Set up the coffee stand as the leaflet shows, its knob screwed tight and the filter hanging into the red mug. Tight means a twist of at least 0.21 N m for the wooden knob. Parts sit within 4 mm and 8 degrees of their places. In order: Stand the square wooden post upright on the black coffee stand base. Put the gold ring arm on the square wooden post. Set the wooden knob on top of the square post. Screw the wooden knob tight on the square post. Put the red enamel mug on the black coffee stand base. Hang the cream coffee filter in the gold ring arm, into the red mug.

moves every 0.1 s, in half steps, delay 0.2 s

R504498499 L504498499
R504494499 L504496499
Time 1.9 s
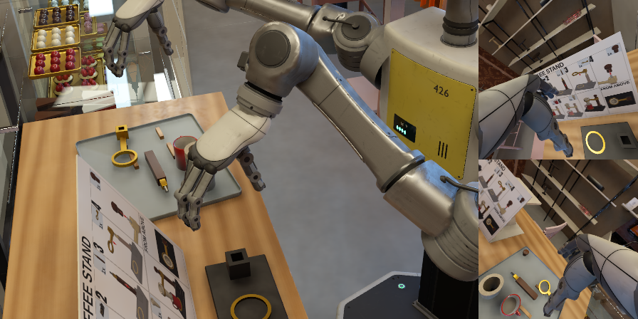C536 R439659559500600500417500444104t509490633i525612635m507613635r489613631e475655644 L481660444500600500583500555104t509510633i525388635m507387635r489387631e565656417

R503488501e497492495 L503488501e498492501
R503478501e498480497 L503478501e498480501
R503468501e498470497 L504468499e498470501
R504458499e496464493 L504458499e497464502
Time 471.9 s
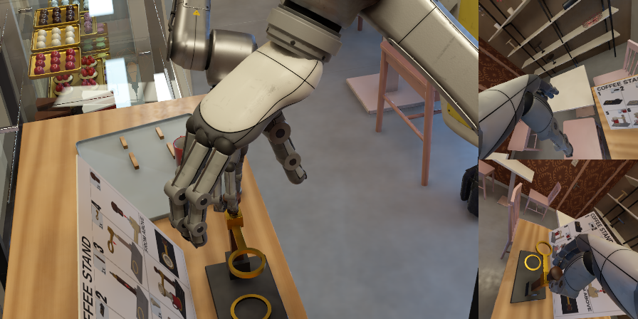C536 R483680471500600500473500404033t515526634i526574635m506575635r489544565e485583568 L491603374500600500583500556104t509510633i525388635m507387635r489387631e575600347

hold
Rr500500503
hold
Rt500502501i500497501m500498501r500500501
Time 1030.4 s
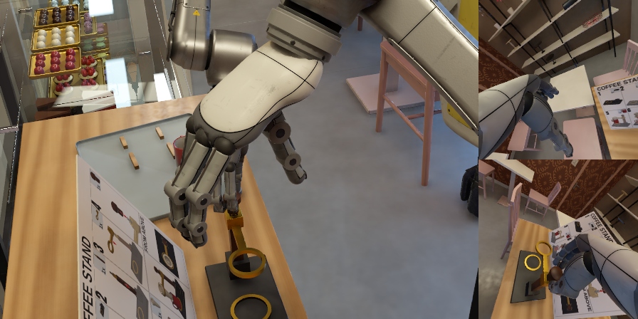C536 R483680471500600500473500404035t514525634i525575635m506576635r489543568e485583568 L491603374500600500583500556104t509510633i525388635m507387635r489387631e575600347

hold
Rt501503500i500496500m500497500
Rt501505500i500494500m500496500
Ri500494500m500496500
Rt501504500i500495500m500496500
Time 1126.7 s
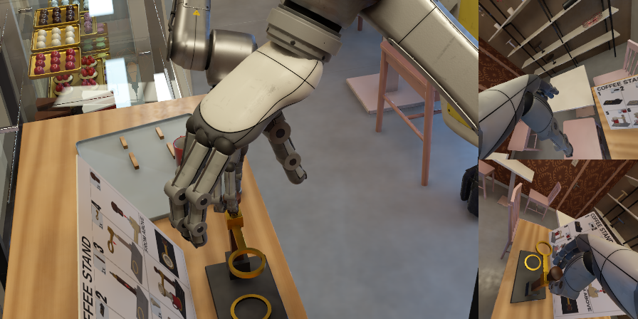C536 R483680471500600500473500404035t514525633i526576635m507576635r489543570e485583568 L491603374500600500583500556104t509510633i525388635m507387635r489387631e575600347

Rt500503501i500496501m500496501
Rt501504500i500496500m500495500
Rt501505500i500494500m500494500
Rt501505500
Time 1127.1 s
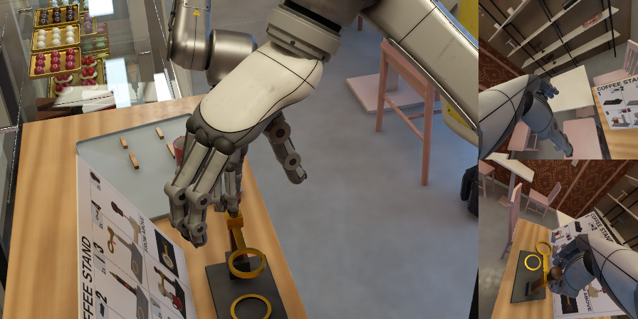C536 R483680471500600500473500404031t515527634i526574636m507574636r489543571e485583568 L491603374500600500583500556104t509510633i525388635m507387635r489387631e575600347

Rt500501500i500497500
Rt500506498i499497499m500497498r500500499
Rt501513496i499494498m500494497r500500497
Rt501515496i499494498m500493497
Rt501513497r500500497
Rt501512497r500500497
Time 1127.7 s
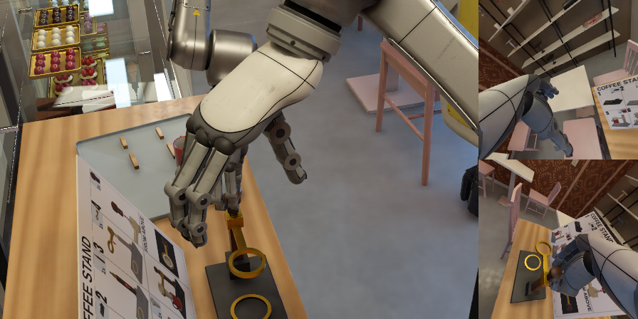C536 R483680471500600500473500404023t515531634i525569635m507569635r489544568e485583568 L491603374500600500583500556104t509510633i525388635m507387635r489387631e575600347

Rt501512498r500500497
Rt501511498r500500497
Rt500506499i500497499m500497499r500500499
Rt500500499i500501500m500499500r500500502
Rm500501500
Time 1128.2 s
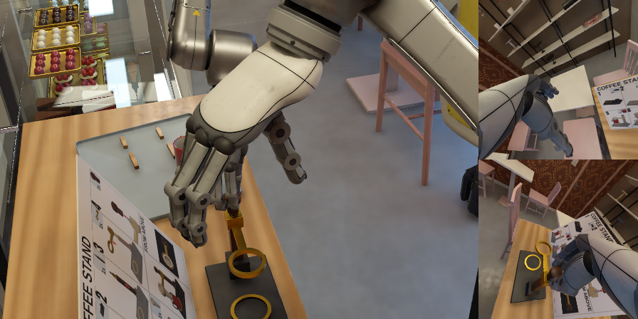C536 R483680471500600500473500404023t515530634i525569635m507569635r489544565e485583568 L491603375500600500583500556104t509510633i525388635m507387635r489387631e575600347

Rt500499500
Ri500501500m500501500
Rt500499500i500502500m500502500
Rt499496500i500505500m500506500
Ri500506500r500500502
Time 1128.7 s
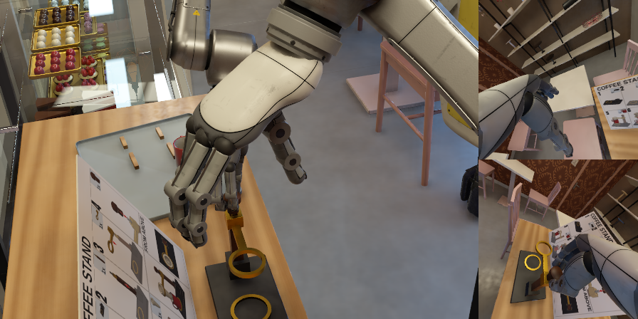C536 R483680471500600500473500404027t515528634i526570635m507571636r489544567e485583568 L491603374500600500583500556104t509510633i525388635m507387635r489387631e575600347

Rr500500503
Rt500499500r500500503
Rr500500502
hold
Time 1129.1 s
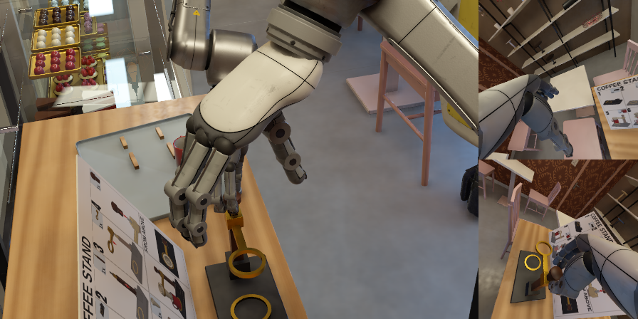C536 R483680471500600500473500404036t514525634i526576635m507577636r489544569e485583568 L491603374500600500583500556104t509510633i525388635m507387635r489387631e575600347

Rr500500501
hold
Rt501503500i500496500m500496500
Rt501505500i500495500m500494500
Ri500495500
Rt501504500i500495500m500495500
Rt501504500
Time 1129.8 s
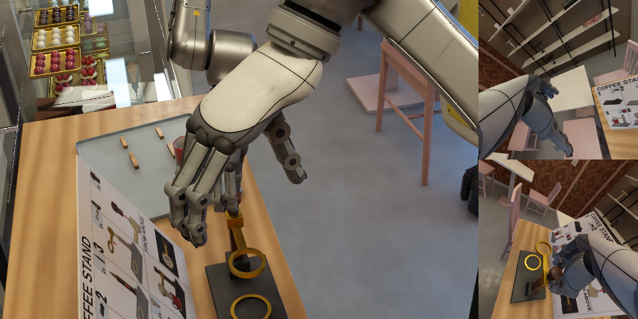C536 R483680471500600500473500404029t515528634i526573635m507572636r489544571e485583568 L491603374500600500583500556104t509510633i525388635m507387635r489387631e575600347

Rt500507498i499497499m499496498r500500499
Rt501514496i499494498m499493497r500500497
Rt501518494i499493497m499491496
Rt501517495i499493498m500492497r500500497
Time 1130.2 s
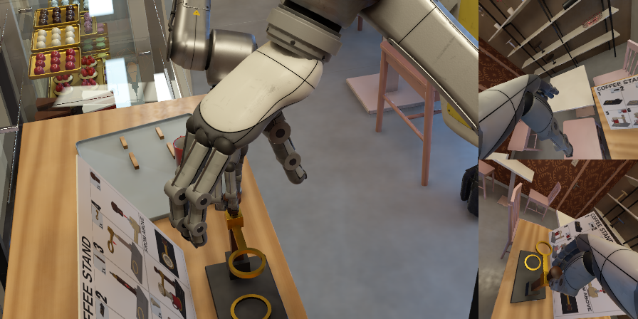C536 R483680471500600500473500404023t515530634i525569635m506570635r489544570e485583568 L491603375500600500583500556104t509510633i525388635m507387635r489387631e575600347

Rt501515496i499493498r500500497
Rt501514496r500500497
Rt500514496r500500497
Rt500514496r500501497
Rt500507498i499497499m500496499r500500499
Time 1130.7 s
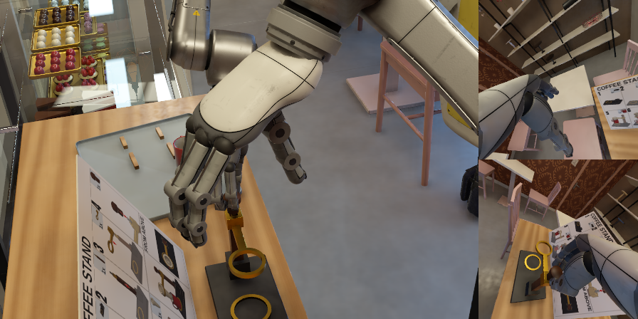C536 R483680471500600500473500404022t515531634i526569635m507569635r489544566e485583568 L491603375500600500583500556104t509510633i525388635m507387635r489387631e575600347

Rt500501500i500501500m500500501r500500502
Rt500499500m500501500
Ri500501500
Ri500501500m500501499
Rt500499500i500501500m500501500
Rt499496500i500504500m500505500
Rm500504500
Ri500503500m500504500r500500501
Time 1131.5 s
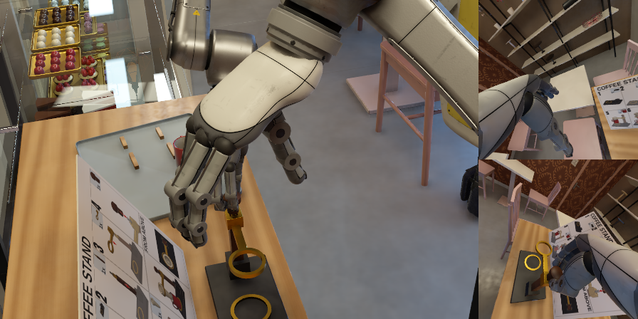C536 R483680471500600500473500404027t515528634i526571635m507571635r489544566e485583568 L491603374500600500583500556104t509510633i525388635m507387635r489387631e575600347

Rt500499500i500502500r500500503
Rr500500504
Ri500502500
Rr500500502
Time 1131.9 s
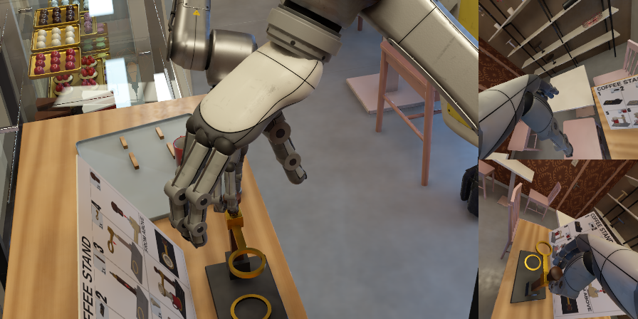C536 R483680471500600500473500404035t514525634i526575635m507576635r489544568e485583568 L491603374500600500583500556104t509510633i525388635m507387635r489387631e575600347

hold
Rt500503500i500497500m500497500r500500501
Rt501504500m500495500
Ri500496500m500495500
Rt500503500i500496500m500495500
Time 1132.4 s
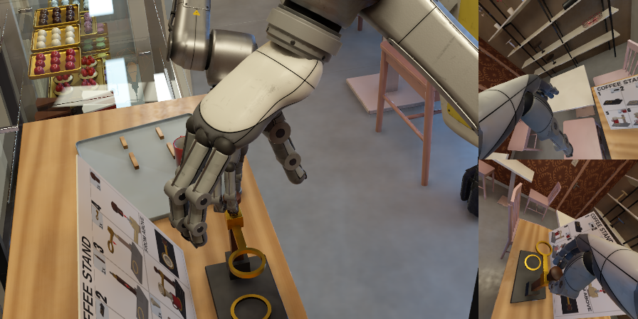C536 R483680471500600500473500404031t515527634i526574635m507574635r489544571e485583568 L491603374500600500583500556104t509510633i525388635m507387635r489387631e575600347

Rt500503500i500496500
Rt500500501i500496500
Rt500505499i500499500m500497499r500500499
Rt501510497i499498499m500495498r500500497
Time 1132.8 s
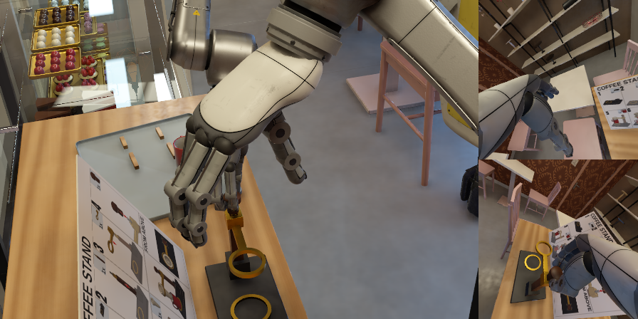C536 R483680471500600500473500404025t515529634i526570635m507570636r489544571e485583568 L491603375500600500583500556104t509510633i525388635m507387635r489387631e575600347

Rt501512497i499498499
Rt501512496i499496498m500494497r500500497
Rt501514496i499495498m500493497r500500497
Rt500507499i500498500m500496499r500500499
Rt500499500i500500501m500500501r500500502
Ri500501500m500501500r500500502
Rt500499500i500501500m500501500
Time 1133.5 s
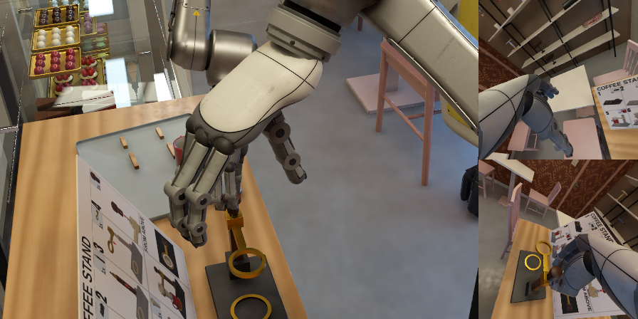C536 R483680471500600500473500404023t515530634i525570635m507570635r489544567e485583568 L491603375500600500583500556104t509510633i525388635m507387635r489387631e575600347

Ri500502500m500501500
Rt500499500i500502500m500502500
Rt499497500i500503500m500504500
Rt499496500
Rt500498500i500502500m500503500r500500501
Ri500502500m500502500r500500502
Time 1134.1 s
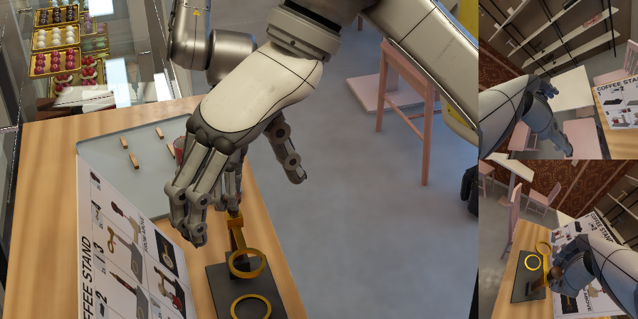C536 R483680471500600500473500404031t515527634i525573635m507574636r489544568e485583568 L491603374500600500583500556104t509510633i525388635m507387635r489387631e575600347

Rm500502500
Ri500502501r500500502
Rt500499501
Rt500499500i500501500
Rt500503500i500497500m500496500
Rt501506500i500494500m500494500
Rt501505500i500495500
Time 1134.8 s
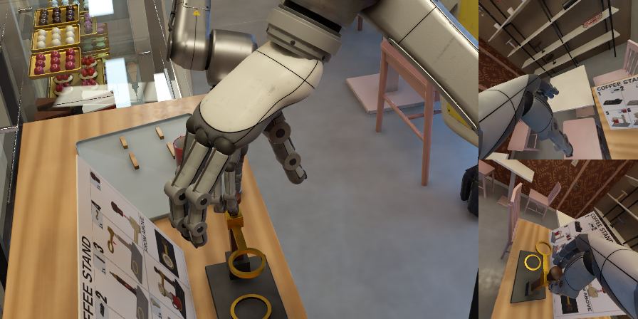C536 R483680471500600500473500404036t514525634i525577636m507577636r489544571e485583568 L491603374500600500583500556104t509510633i525388635m507387635r489387631e575600347

Rt501504500i500495500m500495500
Rt500502499i500498499m500499499
Rt501510498i500495499m500495498r500500498
Rt501518494i499492497m499492496r500500497
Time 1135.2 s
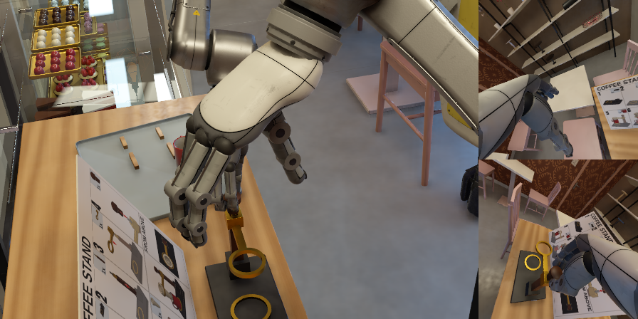C536 R483680471500600500473500404025t515529634i525570635m507571635r489544571e485583568 L491603375500600500583500556104t509510633i525388635m507387635r489387631e575600347

Rt502520494i499491497m499491496r500500497
Rt502520494i499491497m499490496r500500497
Rt501516496i499492498m500492498r500500497
Rt501515496m500493498r500500497
Rt501515496i498493498r500500497
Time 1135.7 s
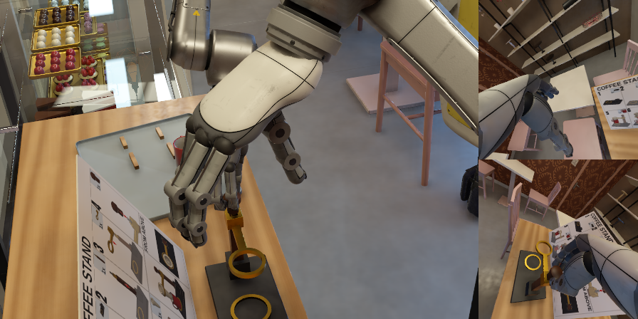C536 R483680471500600500473500404022t515531634i526569635m506569634r489544567e485583568 L491603375500600500583500556104t509510633i525388635m507387635r489387631e575600347

Rt501514496m500494498r500501497
Rt500507498i499497499m500497499r500500499
Rt500501500i501500500m500499500r500500502
Rt500499500m500501500
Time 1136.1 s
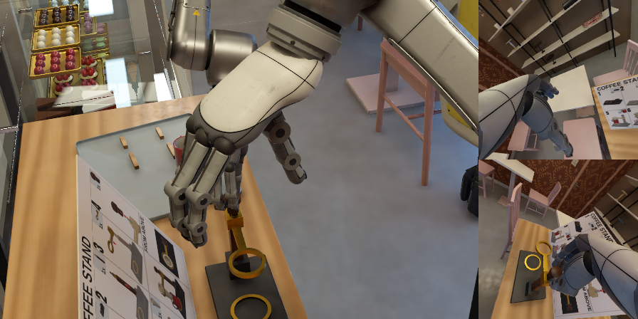C536 R483680471500600500473500404022t515531634i525569635m506569635r489544563e485583568 L491603375500600500583500556104t509510633i525388635m507387635r489387631e575600347

Ri500501500
Ri500501500m500501500
Rt500499500i500502500m500502500
Rt499496500i500505500m500506500
Rt499495500i500505500r500499503
Rt499497500r500499504
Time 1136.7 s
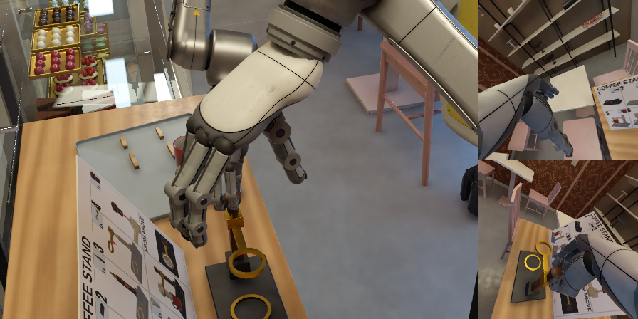C536 R483680471500600500473500404027t515528634i526571635m506572635r489544566e485583568 L491603374500600500583500556104t509510633i525388635m507387635r489387631e575600347

Ri500502500r500500504
Rr500500503
hold
hold
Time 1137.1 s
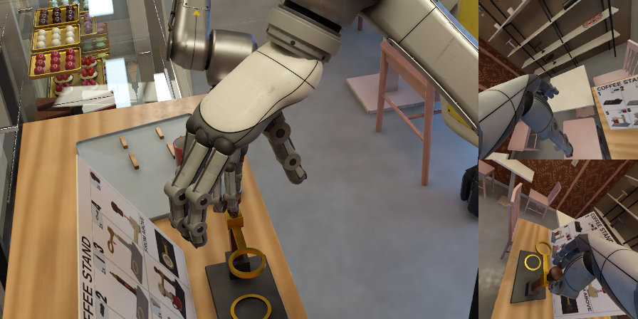C536 R483680471500600500473500404036t514525634i526576635m506577635r489544570e485583568 L491603374500600500583500556104t509510633i525388635m507387635r489387631e575600347

hold
Rt501504500i500497500m500497500
Rt501505500i500496500m500495500
Ri500496500
Rt501504500i500496500m500495500
Rt500501500i500496500
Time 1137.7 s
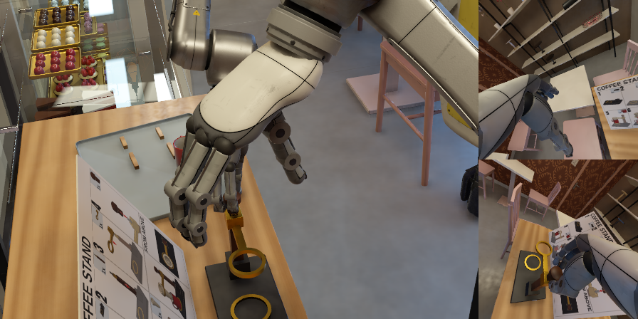C536 R483680471500600500473500404029t515528634i526573635m506573635r489543571e485583568 L491603374500600500583500556104t509510633i525388635m507387635r489387631e575600347

Rt500505499i499499500m500498499
Rt501513497i499496499m500495498r500500497
Rt501516495i499495498m500494497
Rt501515495i499494498r500500497
